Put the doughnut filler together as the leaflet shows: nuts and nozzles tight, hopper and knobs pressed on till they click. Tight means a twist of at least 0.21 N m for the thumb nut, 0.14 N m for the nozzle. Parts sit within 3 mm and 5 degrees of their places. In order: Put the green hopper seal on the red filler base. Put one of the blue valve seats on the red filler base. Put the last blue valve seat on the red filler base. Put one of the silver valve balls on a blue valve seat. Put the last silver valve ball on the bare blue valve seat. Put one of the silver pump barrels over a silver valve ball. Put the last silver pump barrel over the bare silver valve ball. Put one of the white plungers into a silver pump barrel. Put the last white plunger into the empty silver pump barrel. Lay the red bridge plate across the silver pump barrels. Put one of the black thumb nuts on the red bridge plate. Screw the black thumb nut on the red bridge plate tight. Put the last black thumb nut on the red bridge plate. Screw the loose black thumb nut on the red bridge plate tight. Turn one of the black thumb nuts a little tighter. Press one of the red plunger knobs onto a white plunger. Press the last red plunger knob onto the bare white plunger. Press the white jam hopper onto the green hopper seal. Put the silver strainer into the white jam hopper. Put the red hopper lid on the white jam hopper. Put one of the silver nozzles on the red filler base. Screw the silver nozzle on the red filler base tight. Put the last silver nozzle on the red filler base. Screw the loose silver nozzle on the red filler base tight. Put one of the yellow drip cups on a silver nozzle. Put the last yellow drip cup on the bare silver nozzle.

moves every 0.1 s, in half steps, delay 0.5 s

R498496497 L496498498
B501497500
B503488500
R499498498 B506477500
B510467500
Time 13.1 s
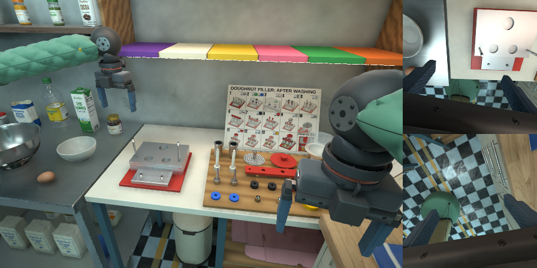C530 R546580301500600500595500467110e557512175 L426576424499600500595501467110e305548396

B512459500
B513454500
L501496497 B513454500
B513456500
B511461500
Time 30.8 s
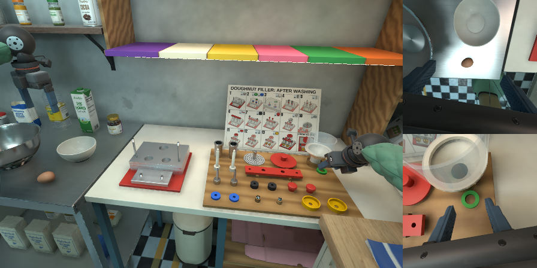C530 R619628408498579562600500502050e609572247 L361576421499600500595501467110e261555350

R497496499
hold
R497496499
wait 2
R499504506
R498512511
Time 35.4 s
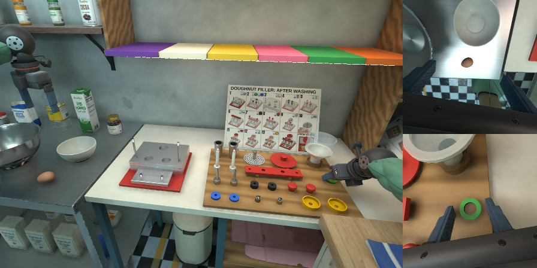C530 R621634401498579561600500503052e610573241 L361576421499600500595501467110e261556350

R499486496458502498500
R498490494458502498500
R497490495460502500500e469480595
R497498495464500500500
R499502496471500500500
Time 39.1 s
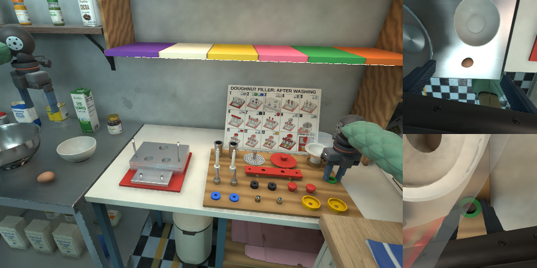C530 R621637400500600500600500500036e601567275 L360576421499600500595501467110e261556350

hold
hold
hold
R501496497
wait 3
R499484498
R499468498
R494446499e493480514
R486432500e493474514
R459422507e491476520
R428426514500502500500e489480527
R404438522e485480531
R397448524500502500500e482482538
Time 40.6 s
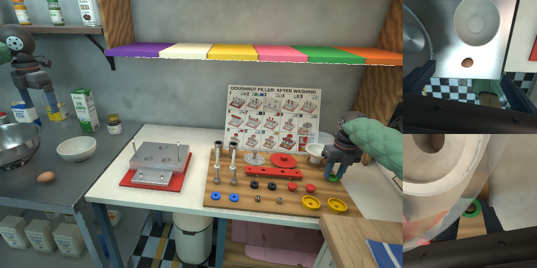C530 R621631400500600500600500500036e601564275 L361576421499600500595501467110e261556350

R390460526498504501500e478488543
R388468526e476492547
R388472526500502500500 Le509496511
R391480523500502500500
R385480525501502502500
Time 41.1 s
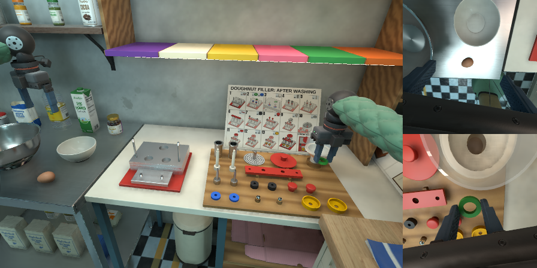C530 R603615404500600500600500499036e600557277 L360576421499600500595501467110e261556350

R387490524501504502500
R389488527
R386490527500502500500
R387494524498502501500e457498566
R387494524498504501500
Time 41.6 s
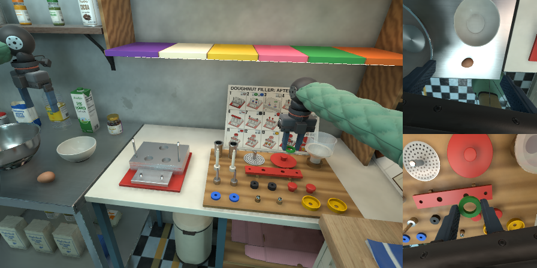C530 R574609411500600500600500496036e596554286 L360576421499600500595501467110e261555350

R387494524
R390496522501502502500
R391500523501502502500e449502564
R392500525501504502500
R388500526
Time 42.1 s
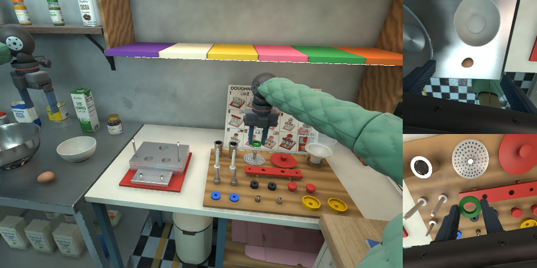C530 R545607419500600499600500493036e587553299 L360576421499600500595500467110e261556350

R387506524500502500500e435508569
R389508524502502499500
R388508526
R389510524501504502500e423512569
R385514525
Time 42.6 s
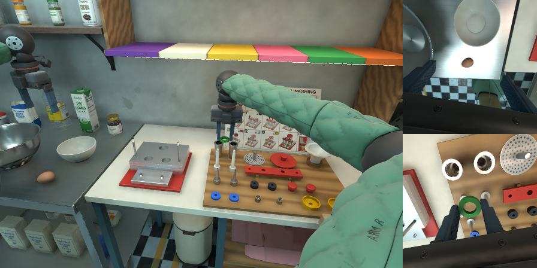C530 R516608425500600499600500491036e576553313 L360576421499600500595501467110e261556350

R388518523
R390522522500502500500
R399524521e414520559
R410526520502504499500e420516550
R431530514
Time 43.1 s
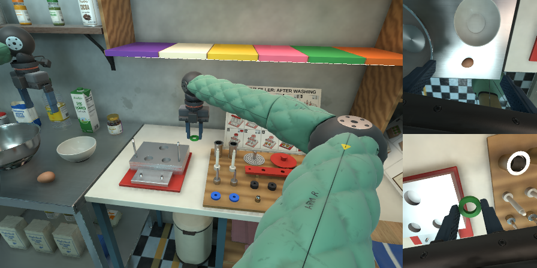C530 R487611432500600500599500488036e560553328 L360576421499600500595500467110e261556351

R451536508
R473530503501500502500
R490524499
R499512498
R501502497
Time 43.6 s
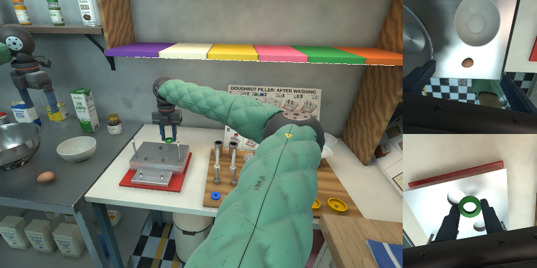C530 R462619438501600500599499486036e543557339 L360576421499600500595500467110e261556351

hold
hold
hold
hold
R503496498
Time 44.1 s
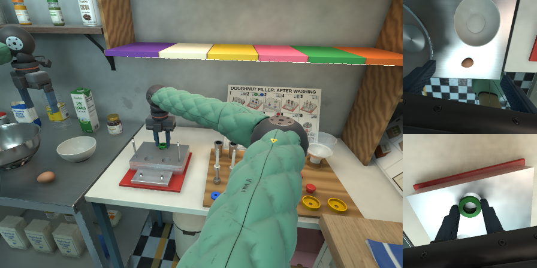C530 R459624439500600500599500486036e540561341 L360576421499600500595501467110e261556351

hold
hold
hold
R503498498
R505500497
R505504497
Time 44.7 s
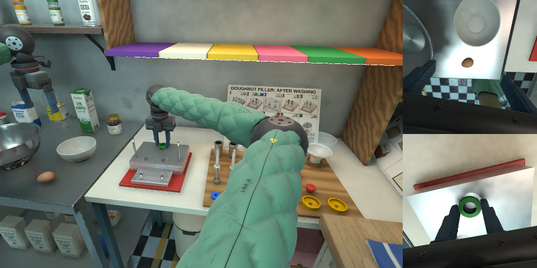C530 R459624439500600500599500486036e540561341 L360576421499600500595500467110e261556351

R503504498
R502506499
R501504497
hold
R501498497
R501498497
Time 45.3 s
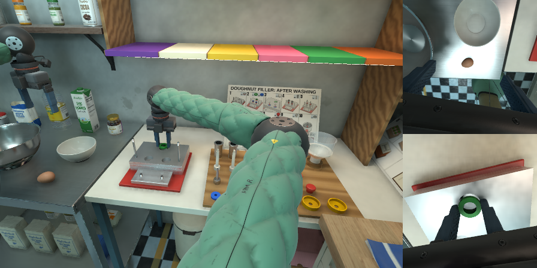C530 R459625439500600500599500486036e540561341 L360576421499600500595500467110e261556351

hold
hold
hold
R501496497500500500515
R501496497500500500511
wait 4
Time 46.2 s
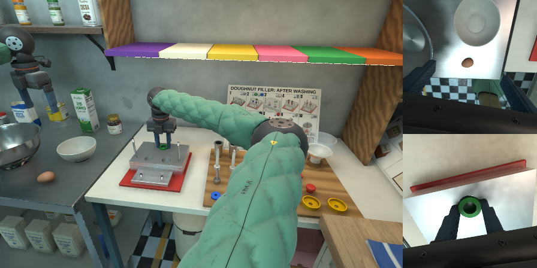C530 R459626439500600500599500486036e540562341 L360576421499600500595500467110e261556351

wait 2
R502484496
R502470496
R504448495500498500500e489478505
R508432490500494500500e496470501
R519412478500486500500e507464496
R531408463500476500500e523464485
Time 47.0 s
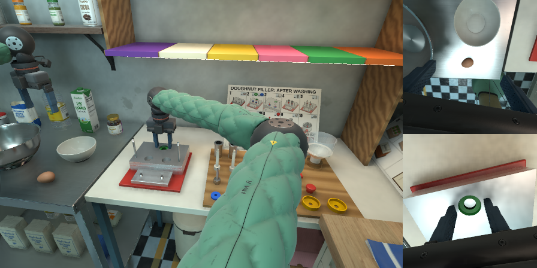C530 R459626439500600500599500486047e540562341 L360576421499600500595500467110e261556351

R547414448500462500500e542466473
R558432431500452500500e557480463
R567454420498444501500e571492449
R571476415498438501500e574504445
R577494414498436501500e577512438
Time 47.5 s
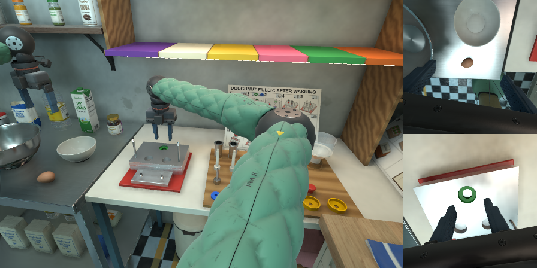C530 R462611436500600500600500493047e545552337 L360576421499600500595500467110e261555351

R576506415500436500500
R573520414499438498500
R571528415499438498500
R572538417498438501500e562530433
R572542420498442501500e558526431
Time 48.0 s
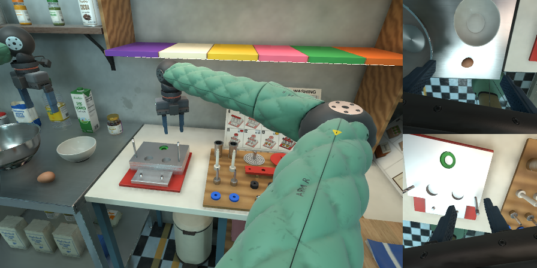C530 R477598418500600500592500539047e566548322 L360576421499600500595500467110e261556351

R568550422498444501500
R562558423499446498500
R554564433500452500500
R548560445500460500500
R536556460500472500500
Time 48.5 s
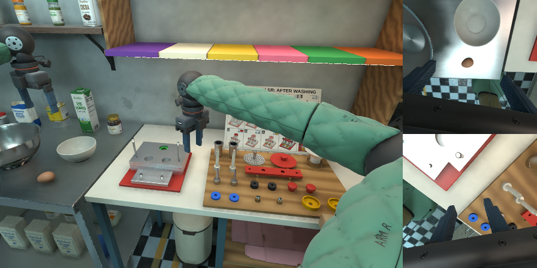C530 R496605398500600500558500581047e585553302 L360576421499600500595500467110e261555350

R523546473500482500500
R512536485e501518497
R505522492500496500500e498508504
R502510496
R501502497
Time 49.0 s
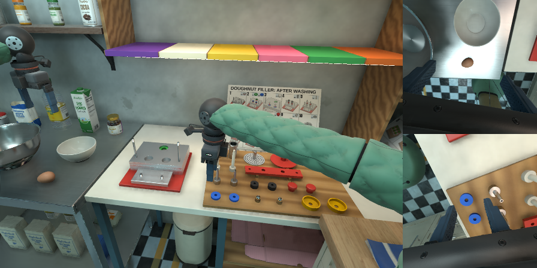C530 R511620381500600500520500598047e596562286 L360576421499600500595500467110e261556350

hold
hold
R503508498
R506518498
R505530497
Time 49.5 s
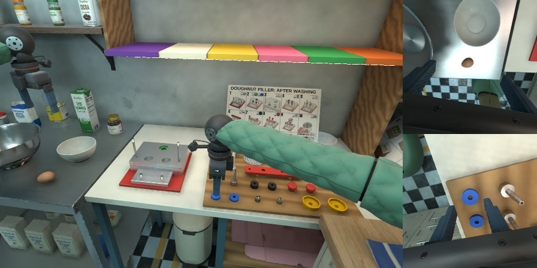C530 R513628379500600500514500599047e597564284 L360576421499600500595500467110e261556350

R503532498
R502530496
R503520498500500500500
R501510497
hold
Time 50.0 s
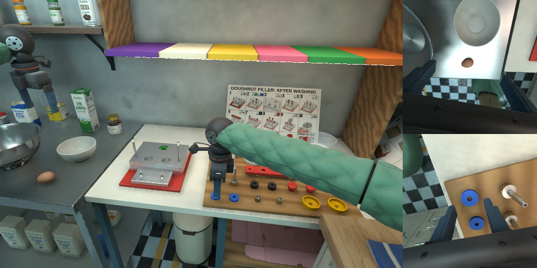C530 R513631379500600500514500599047e597566284 L360576421499600500595500467110e261556350

hold
R501498497500500500480
hold
hold
hold
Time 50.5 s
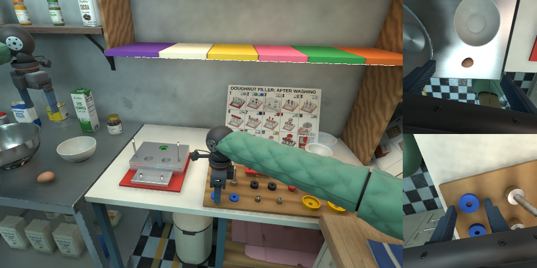C530 R513637379500600500514500599047e596568284 L360576421499600500595500467110e261556350

hold
R501498497500500500492
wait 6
R501488497
R499474498
R492452505
R483436514e487472528
R466422525 Le508500509
R452414536
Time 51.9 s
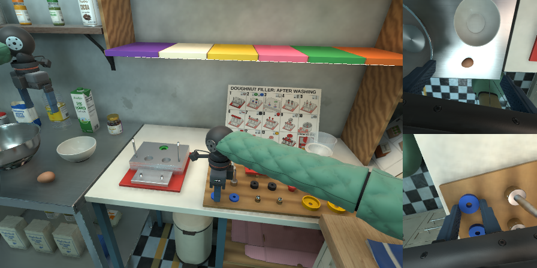C530 R513637379500600500514500599032e596568284 L360576421499600500595500467110e261556350

R441414545
R439420549
R433424551
R431432552e440472577
R425440556e433470580
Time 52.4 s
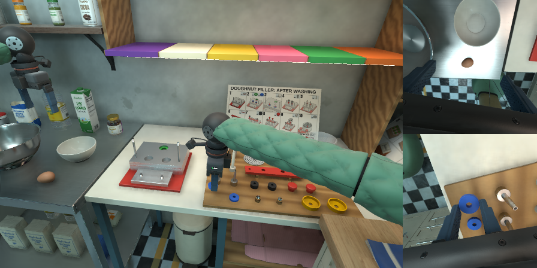C530 R508622383500600500514500599032e593560291 L360576421499600500595501467110e261555350

R421448561
R420470564
R419490567
R428528559e424518571
R440558547e434532560
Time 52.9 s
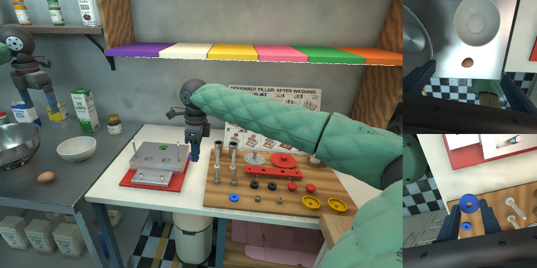C530 R491603396500600499514501599032e579552309 L360576421499600500595501467110e261555350

R460580531e454544542 Le507502507
R479588516e468554528
R493582504e481552515 Le509510511
R499560498e488538510
R501544494
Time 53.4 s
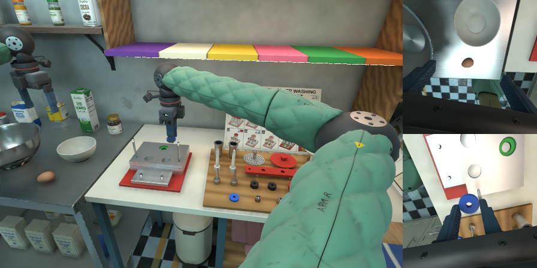C530 R471602413500600499514501599032e561552327 L360576421499600500595500467110e261554350

R501526497 L501494497
hold
R501504497
hold
hold
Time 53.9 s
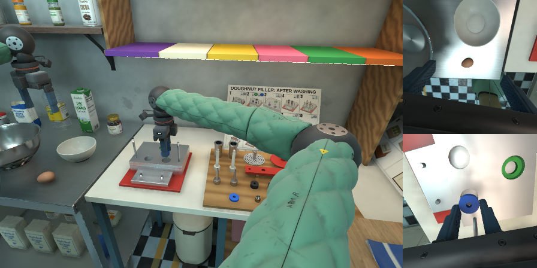C530 R466622416500600500514500599032e558561329 L360576421499600500595501467110e261555350

R505498497
R505500497
R505502497
R503504498
R501504497
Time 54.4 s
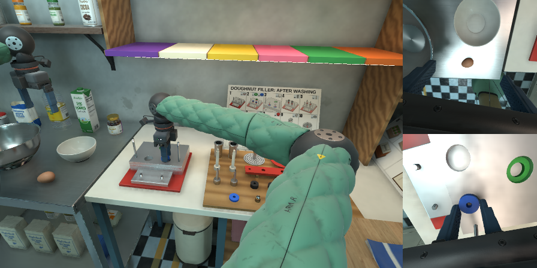C530 R466625416500600500514500599032e558562329 L360576421499600500595500467110e261555351

R501504497
hold
hold
hold
hold
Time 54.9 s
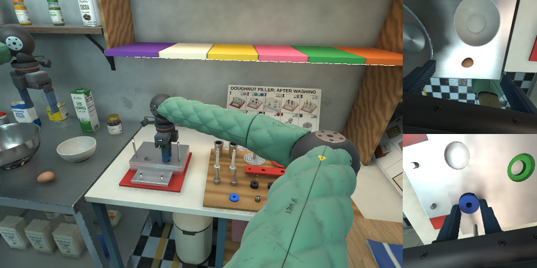C530 R467626416500600500514500599032e559563329 L360576421499600500595500467110e261555351

hold
R501496497
hold
hold
R501496497500500500514
R501496497500500500511
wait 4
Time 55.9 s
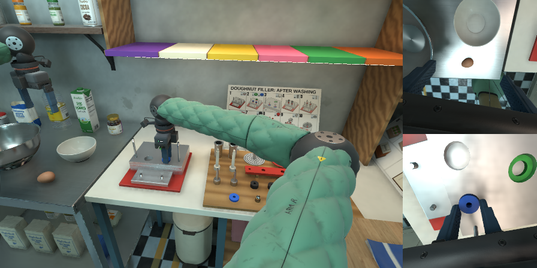C530 R467626416500600500514500599032e558564329 L360576421499600500595500467110e261555351

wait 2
R502486496
R503472498
R502450499
R503434498e492472505 Le509504511
R509416492e497464502
R522404483e506456494
R544412469
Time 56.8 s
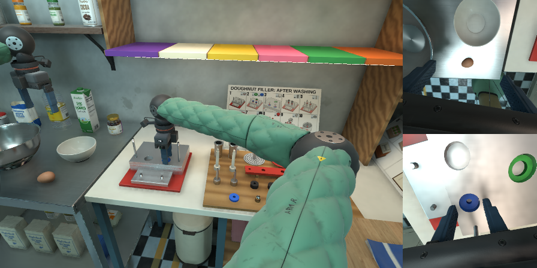C530 R467625416500600500514500599043e559562329 L360576421499600500595500467110e261555351

R565426457500500500505
R580450447
R590472441500500500503e562496441
R591498438e564508434
R591508438e560514435
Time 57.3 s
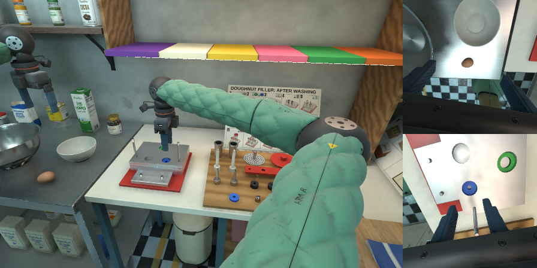C530 R470606415500600500514500599043e563552325 L360576421499600500595500467110e261556351

R591522438e559520430
R591530438e557520427
R590538441
R585542444
R582552446500500500505
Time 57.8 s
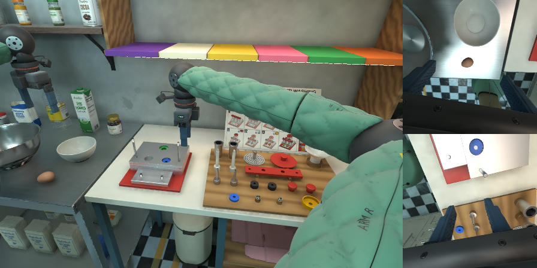C530 R491598401500600500514500599046e580551307 L360576421499600500595501467110e261556351

R577558450
R566560455e529530445
R556560461498500501497e523526454
R539552472
R524546482500500500500
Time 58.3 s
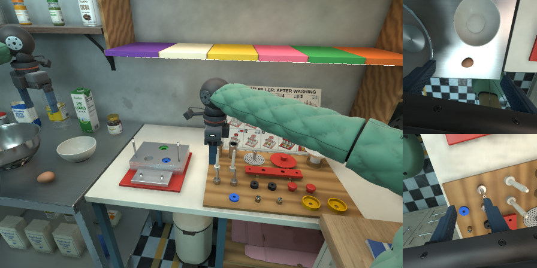C530 R513608387500600500514500599046e595557286 L360576421499600500595500467110e261556350

R513536491
R508524495
R504512495
hold
hold
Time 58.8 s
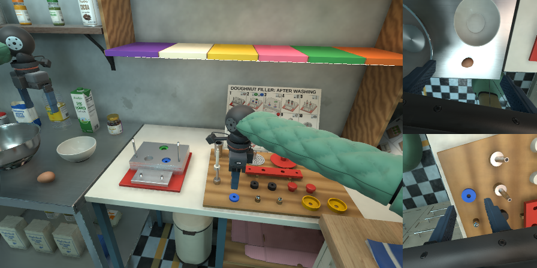C530 R528623378500600499514501599048e601563274 L360576421499600500595500467110e261556350

hold
R500506500
R500518500
R501530497
R501532497
